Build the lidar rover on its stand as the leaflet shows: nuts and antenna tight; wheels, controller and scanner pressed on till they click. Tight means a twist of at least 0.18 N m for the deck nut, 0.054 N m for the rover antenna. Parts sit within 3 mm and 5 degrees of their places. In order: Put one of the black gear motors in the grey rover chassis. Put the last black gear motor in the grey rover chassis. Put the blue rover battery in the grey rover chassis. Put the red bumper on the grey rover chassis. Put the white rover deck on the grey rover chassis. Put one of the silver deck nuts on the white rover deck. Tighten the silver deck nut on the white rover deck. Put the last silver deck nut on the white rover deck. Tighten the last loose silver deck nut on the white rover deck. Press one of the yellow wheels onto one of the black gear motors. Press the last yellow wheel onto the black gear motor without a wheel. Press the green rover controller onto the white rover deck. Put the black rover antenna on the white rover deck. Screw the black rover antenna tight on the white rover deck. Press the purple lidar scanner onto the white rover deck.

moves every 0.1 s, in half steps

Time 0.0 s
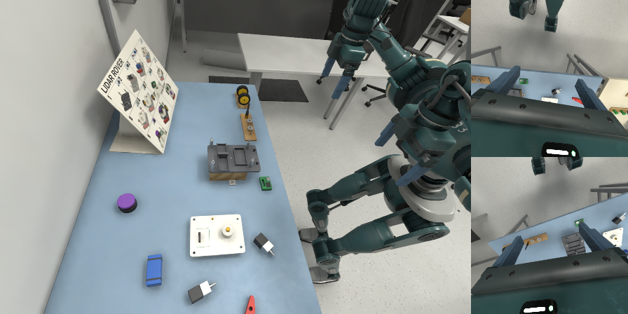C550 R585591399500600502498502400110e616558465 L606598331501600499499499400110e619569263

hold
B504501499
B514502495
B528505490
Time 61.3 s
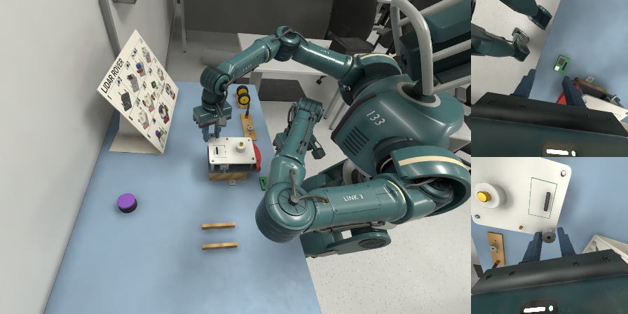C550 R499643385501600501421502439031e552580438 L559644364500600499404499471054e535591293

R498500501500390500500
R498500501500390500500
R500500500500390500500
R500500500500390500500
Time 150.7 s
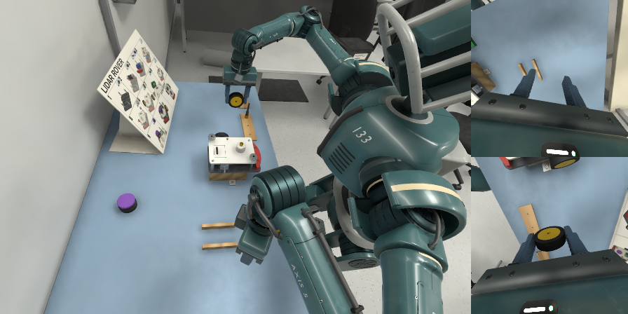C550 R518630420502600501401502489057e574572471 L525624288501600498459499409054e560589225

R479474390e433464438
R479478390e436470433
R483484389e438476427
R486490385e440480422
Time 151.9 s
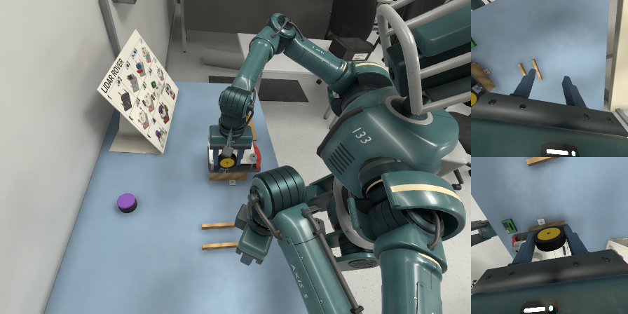C550 R513639353502600501401502489057e541569421 L525624288501600499459499409054e560589225

R500582468
R501562491
R501534508
R500514517
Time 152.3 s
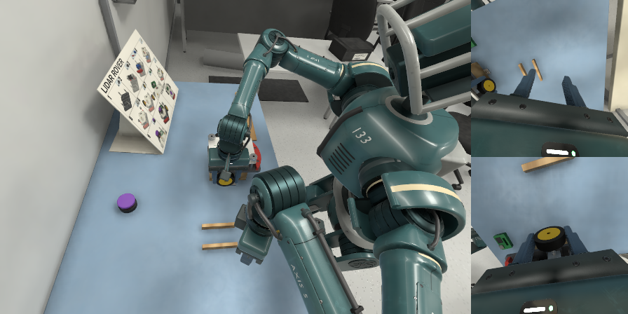C550 R513653349502600501401502489057e538576417 L525624288501600499459499409054e560589225

R499502513500502500500
hold
hold
hold
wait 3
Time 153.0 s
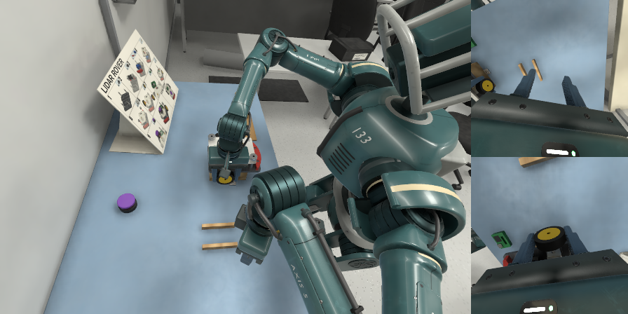C550 R513653351502600501401502490057e538576419 L525624288501600499459499409054e560589225

R500498504500498500500
R500498511
R500498511500498500500
R499498509
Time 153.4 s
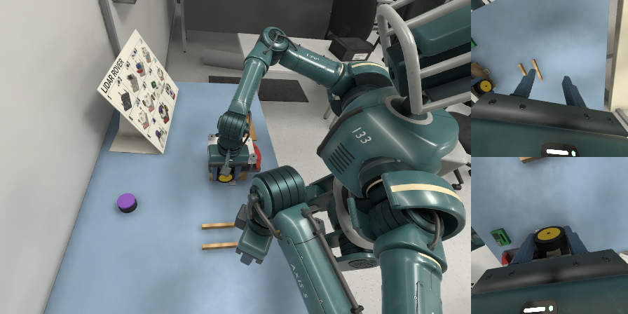C550 R513653353502600500401502489057e538576420 L525624288501600499459499409054e560589225

R499500509
R498500507
R500500504
Re501492497
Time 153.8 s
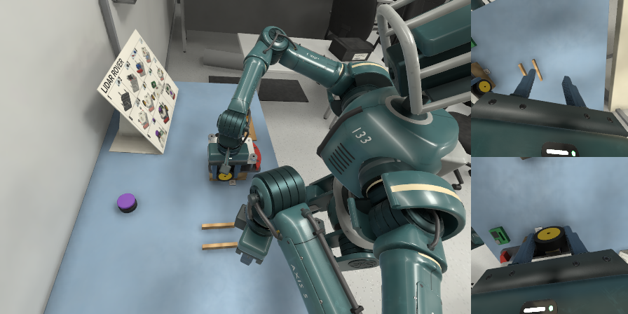C550 R513653354502600501401502489057e539576421 L525624288501600499459499409054e560589225

R500500500
hold
hold
hold
R500500506
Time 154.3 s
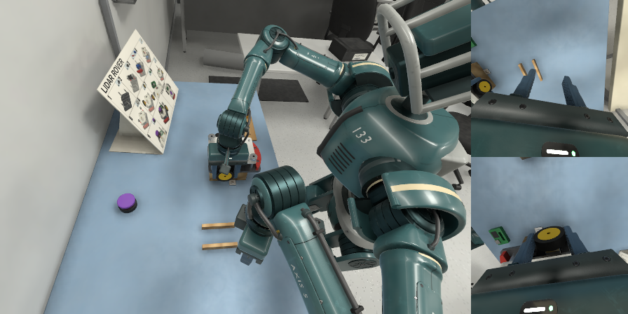C550 R513653354502600501401502488057e539575421 L525624288501600499459499409054e560589225

R499498513
R498498516
R499500515
R499500509
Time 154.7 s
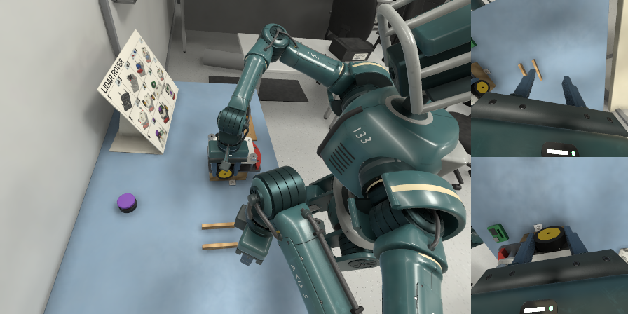C550 R512653356502600500401502488057e539575423 L525624288501600499459499409054e560589225

R498500507
R499500503
R500500500
R499500496
R500500494
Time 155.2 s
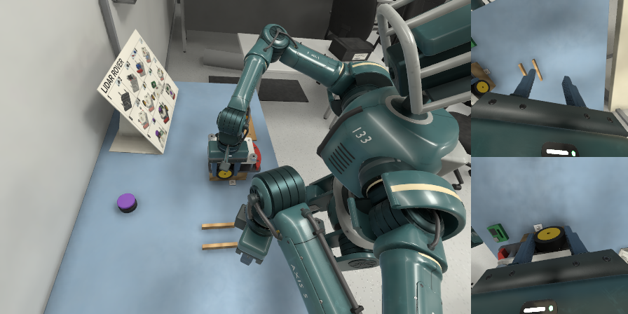C550 R512653356502600500401502488057e539575423 L525624288501600499459499409054e560589225

R500498494
R500498496
R500498496
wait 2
R501498497
R500498500498500501514
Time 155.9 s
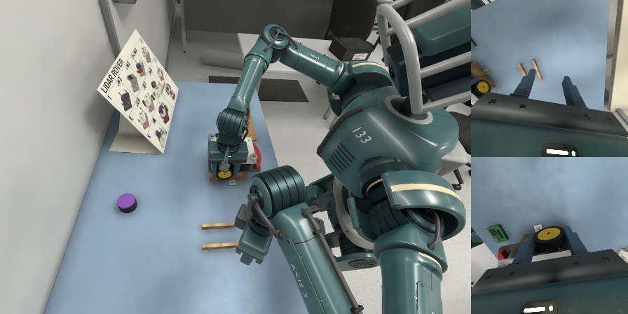C550 R512653356502600501401502489057e539575422 L525624288501600499459499409054e560589225

R500498500498500501510
R500498500500500500500
hold
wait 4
R501502502
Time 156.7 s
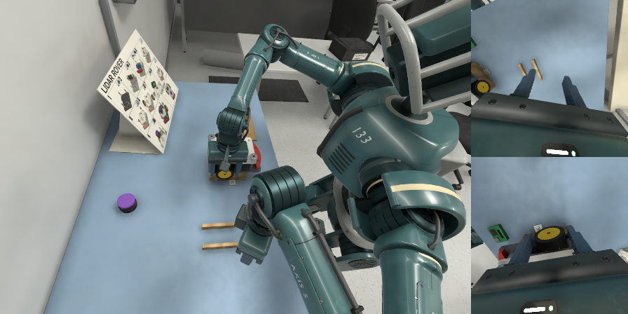C550 R512652356502600501401502488067e539575422 L525624288501600499459499409054e560589225

hold
hold
hold
R499480498 L509512522501510502500
R499458496 L516524547502520506500
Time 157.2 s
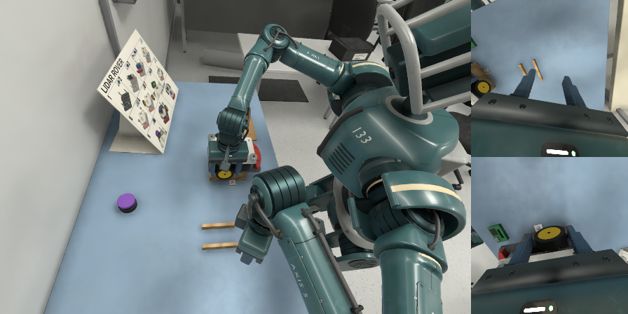C550 R512651356502600501401502488067e539574423 L526625290500600499457499410054e559589225

R500446494 L526534574505530507500
R500444496500498500500 L532540588505536507500
R505438509500492500500 L534544594505538509500
R510434526500484500465 L532544595507538508500
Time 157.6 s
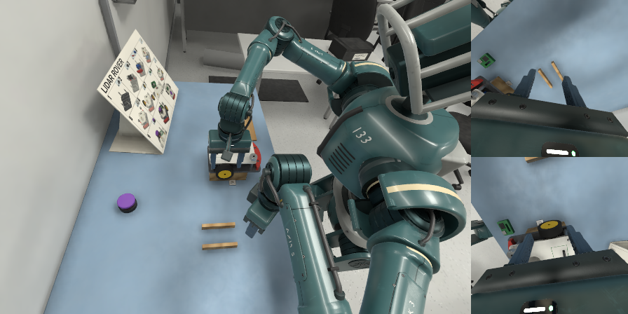C550 R512641355502600501401502487067e541569424 L531632305496600501439499421054e547590233

R517442549500468500500 L533542597509538507500e432504563
R520458569500456500500 L532542595508538505500e432508569
R529474585500446500500e536494583 L531544593508538505500
R534488594502438499500e543502589 L533548592508540505500
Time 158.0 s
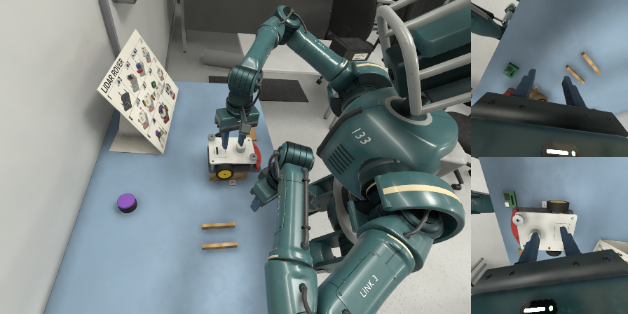C550 R517629370501600501410501457037e548566438 L538643328492599509418499443054e532592248

R535504596501436497500e545514590 L533550592510538505500
R535516596501436497500e551526588 L533550592510538505500
R537520595500436500500e556528585 L533548590510538505500
R537522595500438500500e563532581 L532548582510536503500
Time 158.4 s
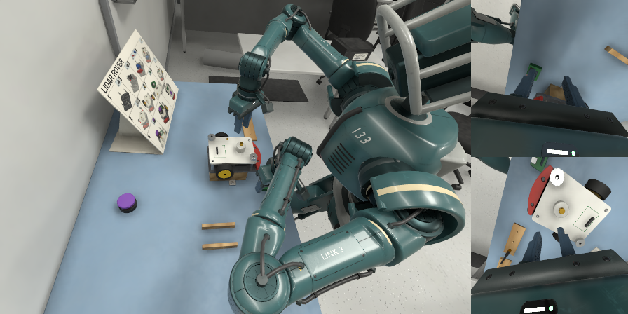C550 R523631387501600501434502425032e559570457 L545652345492598517406499466054e522599267

R536524593502438499500e567534575 L526544567509528501500
R535530591502438499500e571536567 L519540549507520502500
R533532590502440499500 L510528531504512500500
R529534587502442499500 L506520515503506501500
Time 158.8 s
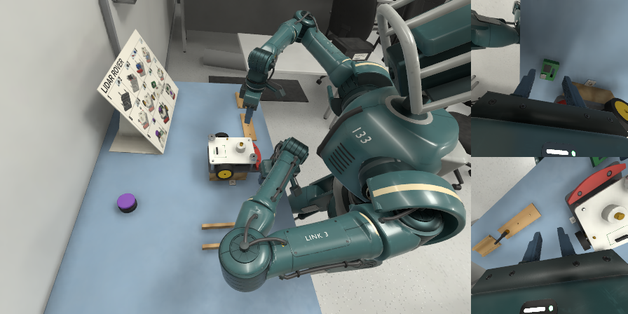C550 R532638410500600502480501402032e574578472 L550661359495597524401499485054e520606278

R524530572502452499500 L501510504
R519524555500464500500 L500504500
R514518537500476500500 L500500500500500500500
R509514522502486499500 L500500500
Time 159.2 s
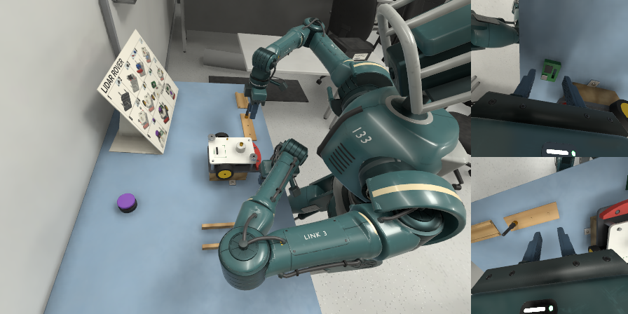C550 R536643422499600501506501400032e586584479 L550663360495597524401499486054e520607278

R504506509
hold
R498500501500500500500
hold
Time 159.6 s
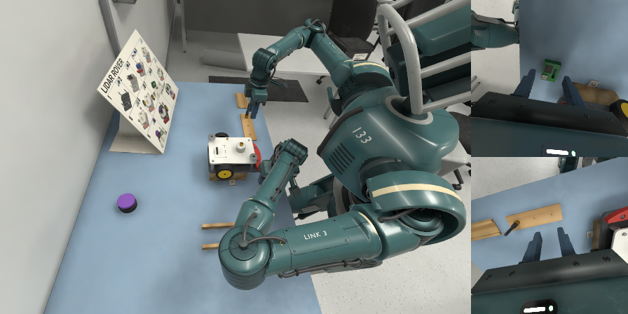C550 R536644424499600502510502401032e587584480 L550663360495597524401499486054e520607278

hold
hold
L497520499
L497538497
L497538497
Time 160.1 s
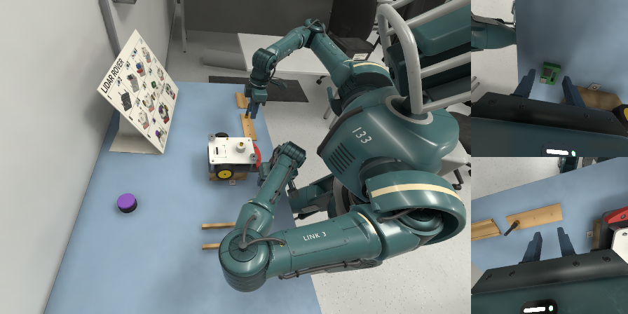C550 R536644424499600502510502401032e586584480 L550667359495597524401499486054e520609278

L497526499
hold
L500504500
hold
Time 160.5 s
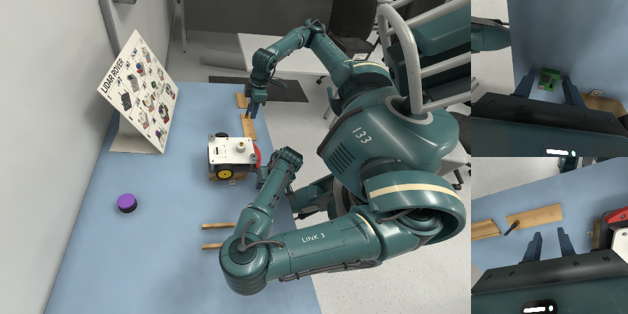C550 R536644424499600502510502401032e586584480 L550670359495597524401499486054e521611277

L500500500499502498460
L500500500499502498460
L500500500500500500460
L500500500500498500461
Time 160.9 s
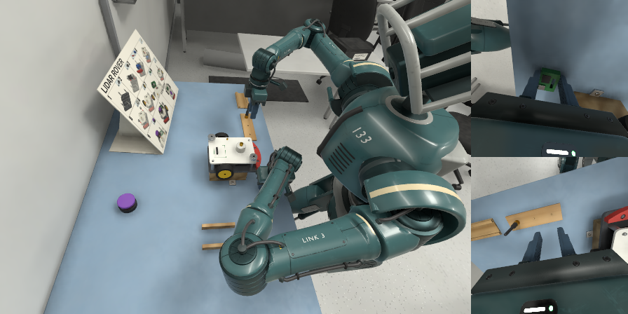C550 R536644424499600502510502401032e586584480 L550670359496597524401499486036e521611277

L500500500500500500500
hold
hold
hold
L501478502
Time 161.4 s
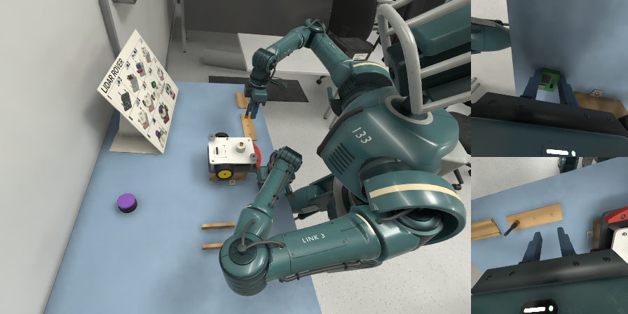C550 R536644424499600502510502401032e586584480 L550670359496597524401499486035e521611277

L501456502
L503444501
L502442499
L500440500
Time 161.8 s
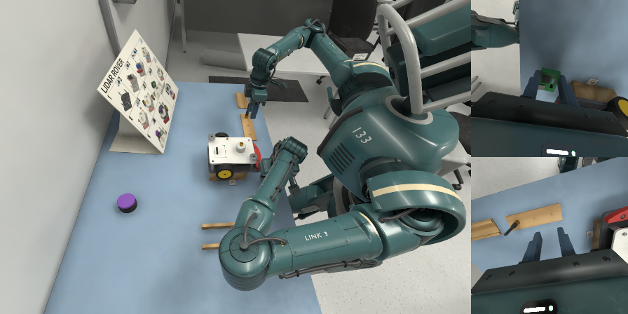C550 R536644424499600502510502401032e586584480 L550659359496597524401499486035e520605278

L499440498
L499438498
L490434497
L473426496
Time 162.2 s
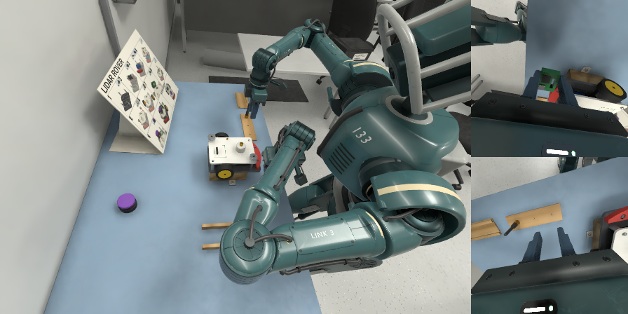C550 R536644424499600502510502401032e586584480 L549646359496597524401499486035e519597277

L452422493
L429434495
L410452500500502500500
R500500500 L397472512
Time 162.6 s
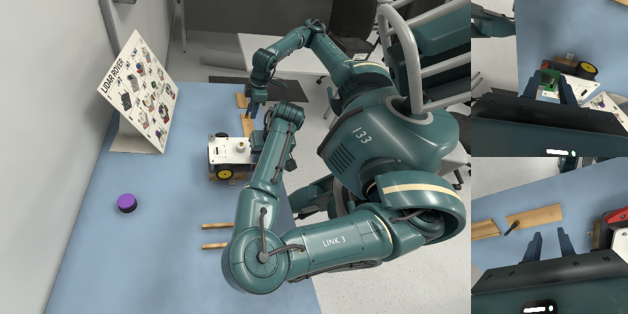C550 R536644424499600502510502401032e586584480 L535632358497597524401500487035e521591272

L395488523501502502500
L399506539e492502529
L405518549501502502500
L425530546
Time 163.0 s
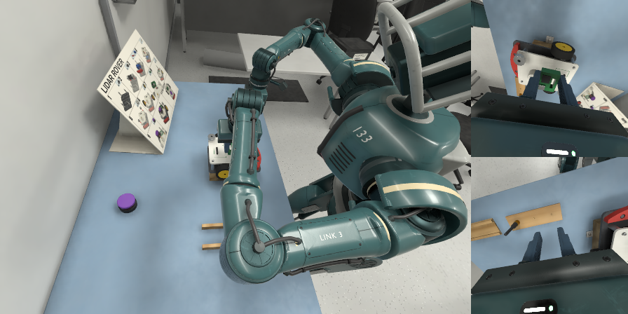C550 R536644424499600502510502401032e586584480 L514632365497597524401500489035e519591277

L448538537
L474532523
L491524510
L499514503
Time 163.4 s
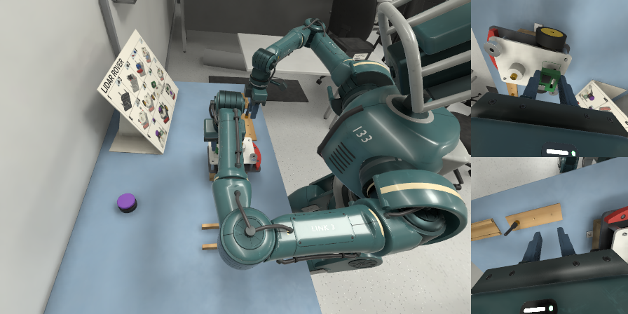C550 R536644424499600502510502401032e586584480 L507638370496597525401499489035e518595282

hold
hold
hold
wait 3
L500506500
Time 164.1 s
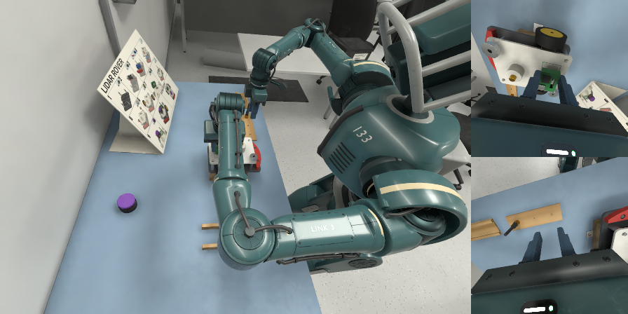C550 R536644424499600502510502401032e586584480 L507639370496597525401499489035e518595282

L499510498
L499510498
L499508498
L499508498
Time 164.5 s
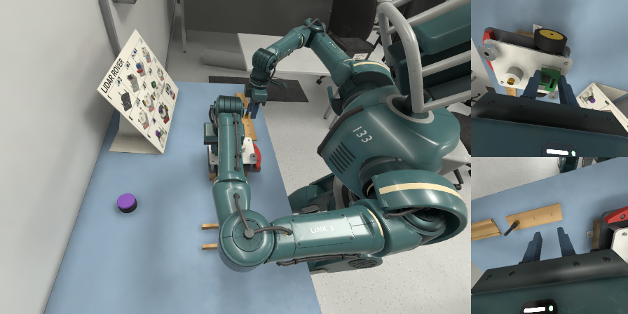C550 R536644424499600502510502401032e586584480 L507641370496597525401499489035e518596281

L500506500
hold
hold
hold
L500506500
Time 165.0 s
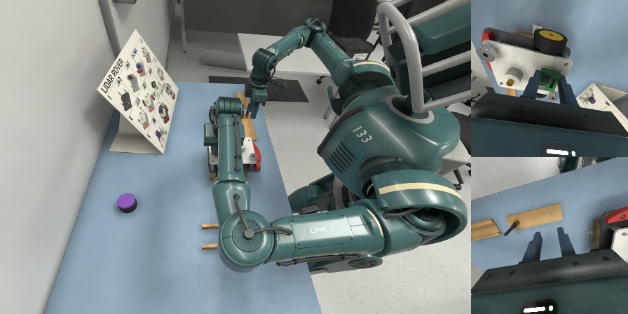C550 R536644424499600502510502401032e586584480 L507642370496597525401499489035e518597281

L500510500
L500510500
L502508499
L502510499
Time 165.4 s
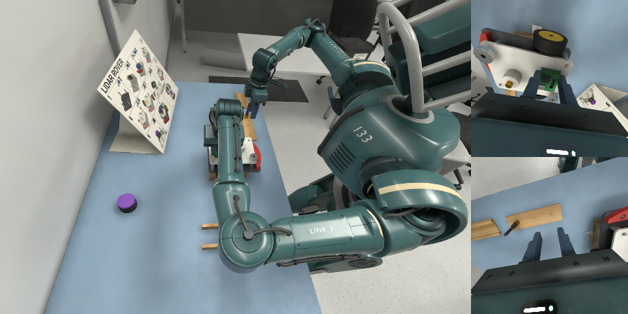C550 R536644424499600502510502401032e586584480 L507643370496597525401499489035e518598281

L502508499497500499500
L501504497
L501500497
L501496497
L501494497
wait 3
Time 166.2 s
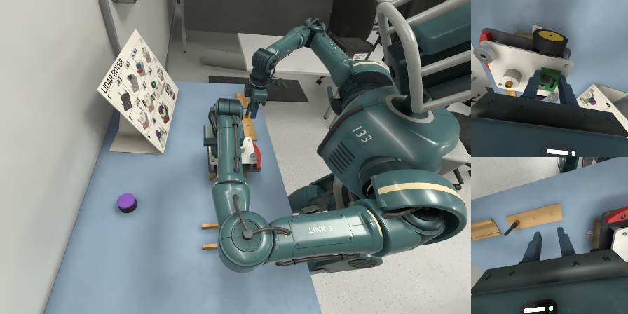C550 R536644424499600502510502401032e586584480 L507643370496597524401499489035e518598281

L501496497
L501498497500500500514
L501498497500500500510
hold
hold
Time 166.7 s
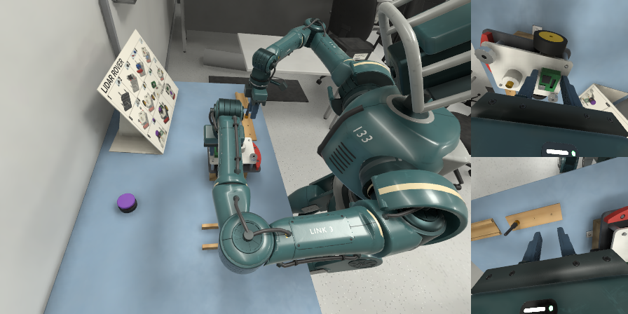C550 R536644424499600502510502401032e586584479 L507642370496597525401499489045e518598281

hold
hold
R497496527500512500500 L500480500
R496492557500524500500 L496460495497498499500
R496494585500534500500 L486458480496494500500
